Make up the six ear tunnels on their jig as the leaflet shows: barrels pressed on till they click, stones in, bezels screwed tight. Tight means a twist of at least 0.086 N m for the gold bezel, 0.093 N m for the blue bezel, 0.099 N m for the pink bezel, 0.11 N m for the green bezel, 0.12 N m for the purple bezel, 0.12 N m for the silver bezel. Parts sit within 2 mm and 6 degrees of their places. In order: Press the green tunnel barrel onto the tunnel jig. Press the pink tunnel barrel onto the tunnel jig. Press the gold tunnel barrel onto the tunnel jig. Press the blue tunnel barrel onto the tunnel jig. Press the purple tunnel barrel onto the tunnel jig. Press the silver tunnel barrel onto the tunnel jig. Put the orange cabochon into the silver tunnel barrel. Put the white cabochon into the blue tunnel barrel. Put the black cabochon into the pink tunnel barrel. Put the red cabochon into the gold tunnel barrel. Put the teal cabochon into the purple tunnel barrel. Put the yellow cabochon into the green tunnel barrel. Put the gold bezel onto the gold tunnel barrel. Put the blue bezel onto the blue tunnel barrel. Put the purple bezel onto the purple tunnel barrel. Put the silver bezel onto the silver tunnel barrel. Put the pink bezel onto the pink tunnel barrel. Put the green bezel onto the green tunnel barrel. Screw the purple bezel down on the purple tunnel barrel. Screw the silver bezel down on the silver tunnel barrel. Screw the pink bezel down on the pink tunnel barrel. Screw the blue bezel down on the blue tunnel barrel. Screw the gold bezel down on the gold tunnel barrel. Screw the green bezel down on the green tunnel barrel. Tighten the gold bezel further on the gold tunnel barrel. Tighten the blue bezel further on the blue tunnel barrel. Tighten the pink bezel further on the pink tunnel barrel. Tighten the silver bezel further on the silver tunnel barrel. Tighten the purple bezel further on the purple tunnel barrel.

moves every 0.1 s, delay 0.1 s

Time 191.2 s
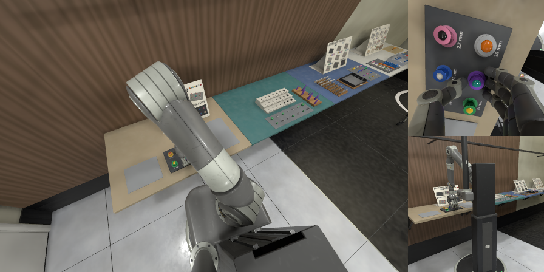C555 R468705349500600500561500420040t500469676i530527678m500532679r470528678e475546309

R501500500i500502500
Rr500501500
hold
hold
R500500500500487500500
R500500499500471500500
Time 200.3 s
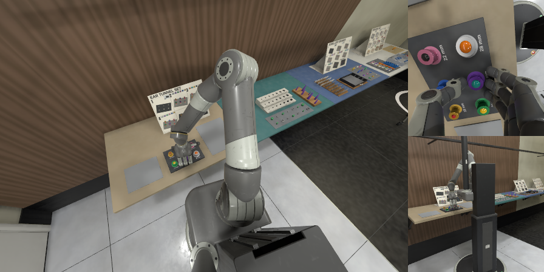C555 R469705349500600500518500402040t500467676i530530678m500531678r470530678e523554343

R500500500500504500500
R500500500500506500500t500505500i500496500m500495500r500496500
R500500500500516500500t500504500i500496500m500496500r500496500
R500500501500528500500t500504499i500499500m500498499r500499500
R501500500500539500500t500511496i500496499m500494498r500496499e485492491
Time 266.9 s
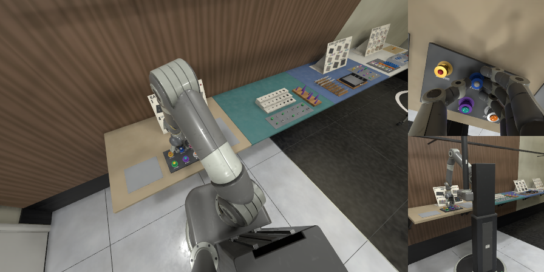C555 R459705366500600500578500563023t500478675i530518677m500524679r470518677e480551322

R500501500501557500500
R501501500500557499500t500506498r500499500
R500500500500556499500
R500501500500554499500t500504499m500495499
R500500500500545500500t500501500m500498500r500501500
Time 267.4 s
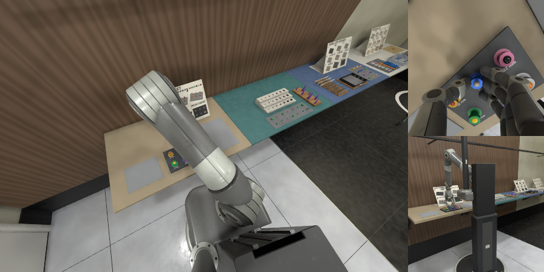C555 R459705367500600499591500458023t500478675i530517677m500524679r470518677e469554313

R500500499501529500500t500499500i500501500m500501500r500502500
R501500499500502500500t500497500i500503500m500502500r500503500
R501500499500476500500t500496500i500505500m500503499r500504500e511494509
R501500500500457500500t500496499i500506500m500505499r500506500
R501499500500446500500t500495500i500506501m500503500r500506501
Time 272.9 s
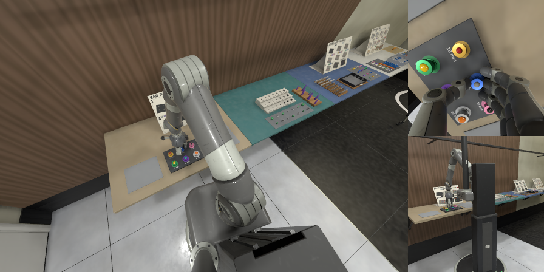C555 R459705366500600500512500599023t500478676i530518677m500524679r470517676e488550327

R500501500500557499500t500502499i500501500
R499501500500557499500t500501499r500501500
R499500500500557500500i500501500
R500500500500557500500m500493498
R500500499500557500500t500503499m500492498r500499500
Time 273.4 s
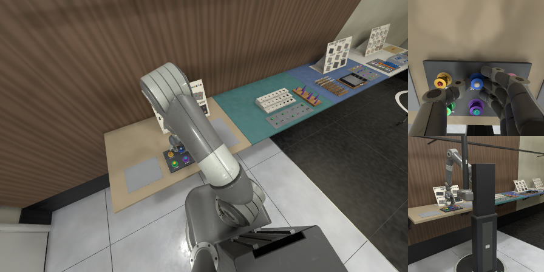C555 R459706366500600500594500533024t500477675i530519677m500524679r470519677e477551319

R499500499500556500500t500506499i500499500m500492498
R499500501500556499500t500507498i500498499m500491497r500498499
R500500502500557499500t500506499m500492498
R501500501500549500500t500502499i500499500m500497499r500499500
R501500500500538500500t500499500i500502501m500501500r500501501
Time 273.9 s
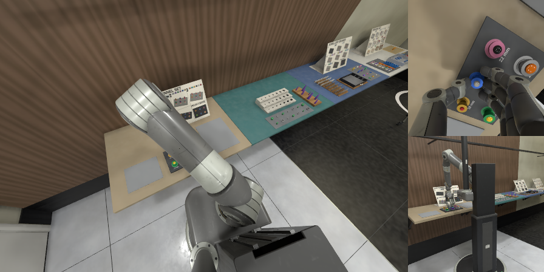C555 R459705367500600500573500431023t500478676i530517677m500524679r470517676e465556310

R501499500500516500500t500497500i500504501m500502500r500503501
R501497499501492500500t500497500i500505500m500503500r500505500
R501495499500470500500t500496500i500505500m500504500r500506500
R501493499500453499500t500496500i500506500m500503500r500507500
R500492500500445500500m500501500
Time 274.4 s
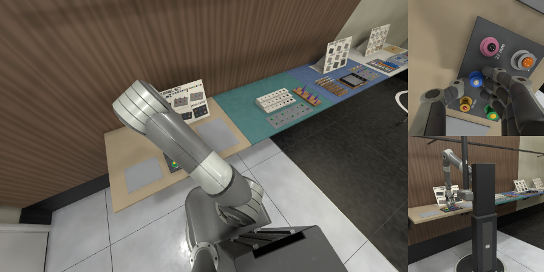C555 R459704366500600500578500437031t500473676i530523677m500528679r470522677e464556308

R500491500500443500500t500498500i500504501r500504501
R500490500500444500500e526486513
R499491499500444500500t500499500
R498493498500444500500m500499499
R495494497499445500500
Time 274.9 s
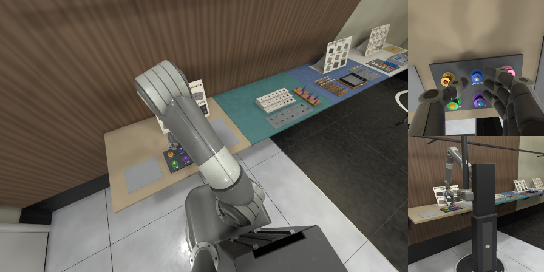C555 R459699366500600500591500541034t500471676i530527678m500528679r470527678e477548314

R492496496499444500500
R490499494500444500500
R488500493500445500500
R486499493499445500500
R486499493499444500500
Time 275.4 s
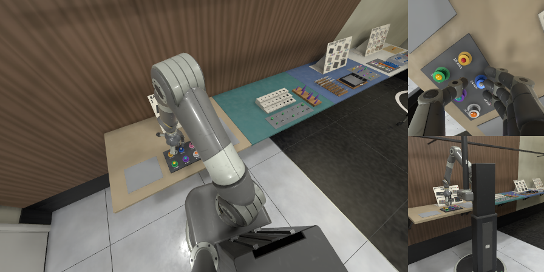C555 R453698363500600500506500600033t500471676i530527678m500527678r470527678e485546319

R486500493500444501500
R486500492500445501500
R486500493500445500500
R487501494500445500500
R489501495500444500500
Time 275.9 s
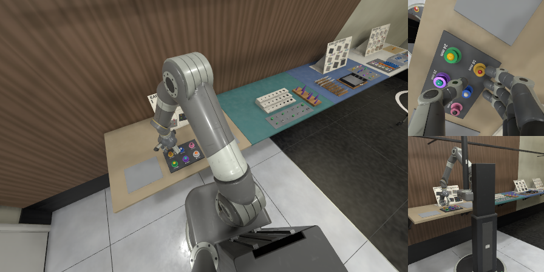C555 R445698359500600500414500551033t500471676i530527678m500527678r470527678e490547324

R492503496500444500500
R494505497500444500500
R496508498500445500500
R498510500500445500500
R500510500500444499500
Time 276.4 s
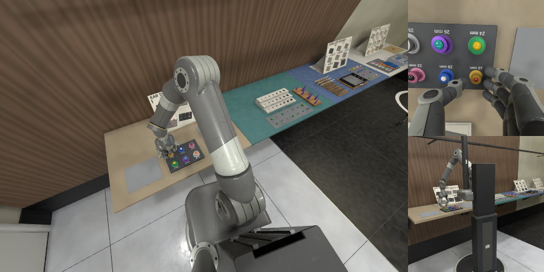C555 R442701357500600500415500447033t500471676i530527678m500527678r470527678e495551332

R500509500500444500500
R500508500500453500500
R500505500500465500500
R500503500500480500500
R500501500500493500500
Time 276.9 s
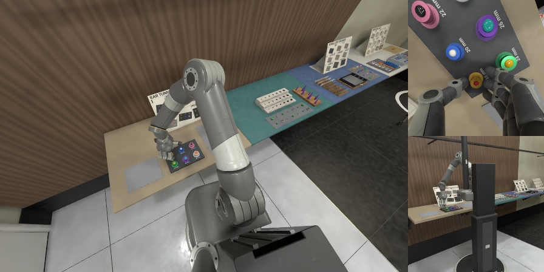C555 R441705357500600500486500401033t500471676i530527678m500527678r470527678e499557340

hold
hold
R501500500500502500500t500505500i500494500m500496500r500495500
R501499500500506500500
R501499500500516500500t500505500i500494500m500496500r500495500
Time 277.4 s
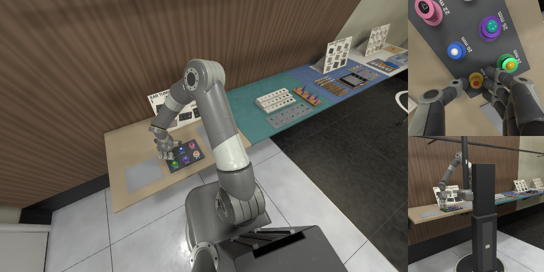C555 R442705358500600500486500401030t500472676i530525678m500526678r470525678e500558341

R501500500500528500500t500505500i500496500m500496500r500495500
R501501500500541500500t500504500m500496500
R501500500500550500500t500502499i500498499m500499500r500499499
R501500499500554500500t500507497i500496498m500496498r500497498
R501500499500556500500t500511496i500494498m500493498r500495498
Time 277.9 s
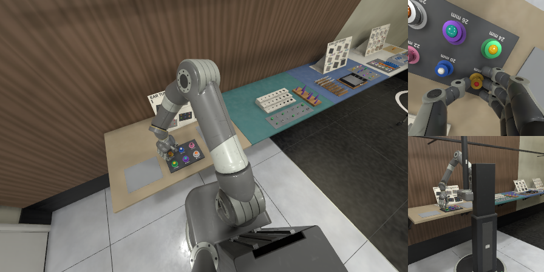C555 R442705358500600500424500435023t500477676i530519678m500523678r470520678e495555337

R500500499500557500500t500510496m500494498r500496499
R500500499501557500500t500510497i500496499m500492498r500496499
R499500499501556500500t500508497m500491497
R499499499500556500500t500507498r500499500
R499499500500557500500t500506498
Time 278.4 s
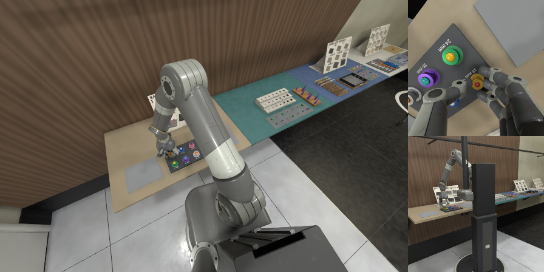C555 R442705357500600500408500539021t500480675i530514676m500524678r470515676e486552329

R500500500500557500500t500505499i500500501m500491498r500501501
R500500500500556500500t500504499i500501501
R500500500500556500500m500492498
R500500500501557500500t500504499m500493498
R500500500501557500500t500503499i500501500m500494498r500501500
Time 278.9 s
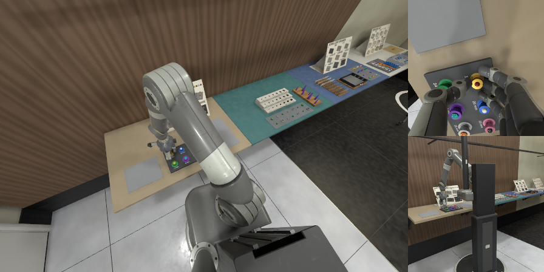C555 R442705357500600500494500600021t500480675i530514677m500524678r470516677e478551320

R500500500500556500500t500502499
R500500500500556500500t500501500m500495499
R500500500500556500500i500501501r500501501
R500500500500556500500t500503499i500501500m500494498
R500500500500557500500t500503499
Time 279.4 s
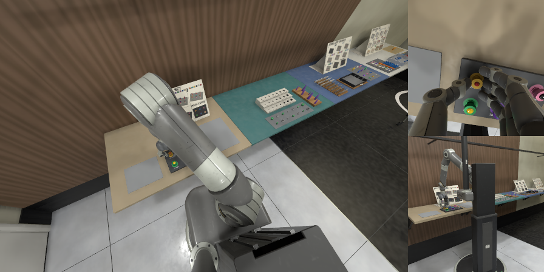C555 R441705357500600500586500550022t500478676i530515677m500524679r470517677e468553311

R500501500500556499500
R500500499500556499500m500495499
R500500499501555500500t500502499m500496499
R500500500501547500500t500501500m500498500
R500500500500533500500t500499500m500501500r500501500
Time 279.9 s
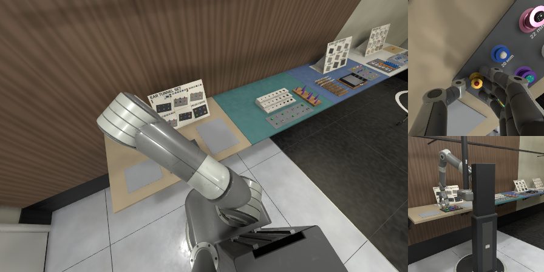C555 R441705357500600500585500448022t500478676i530516677m500523678r470517678e458557300

R500500500500507500500t500498500i500502500m500502500r500502500
R501500499500480500500t500497500i500504500m500503500r500504500
R502499499500460500500t500496500i500505500m500504500r500505500e515490516
R502499500500448500500t500495500i500508501r500507500
R501500501500444500500i500507501m500500499r500506500
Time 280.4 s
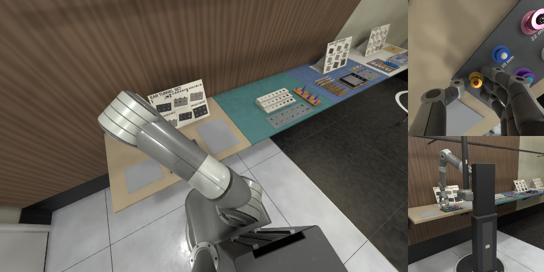C555 R442705357500600500595500469029t500474676i530520677m500527679r470521678e459557300

R500500500500442500500
R500499500500443500500m500499500
R500499500500443500500i500502500
R500500499500443500500
R500500499499443500500
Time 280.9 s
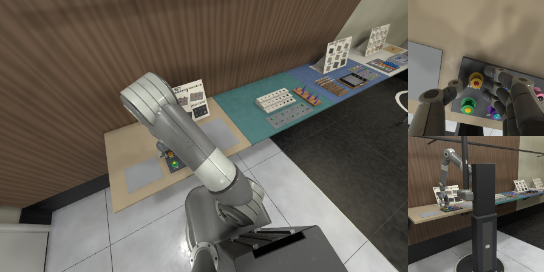C555 R442705357500600501569499572032t500471676i530526678m500527678r470526678e468553310

R501500500499444500500
R501500501500444500500
R501500500500443500500
R501500500499444500500
R500500500499444500500
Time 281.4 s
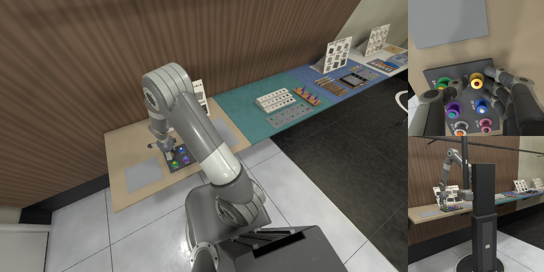C555 R442705357500600501466500594032t500471676i530527678m500527678r470526678e478551320

R500500501500443500500
R501500500500443500500
R501500500499443500500
R501500501499443500500
R500500501500443500500
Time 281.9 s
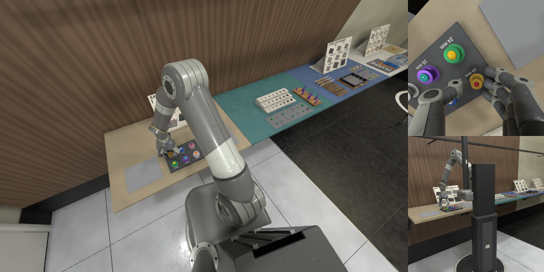C555 R442705357500600500401500510032t500471676i530527678m500527678r470526678e487552329

R500500500500444500500
R500500500500444500500
R500500500500444500500
R500500500500446500500t500503500i500498500m500497500r500498500
R500500500500454500500t500505500i500496500m500494500r500496500
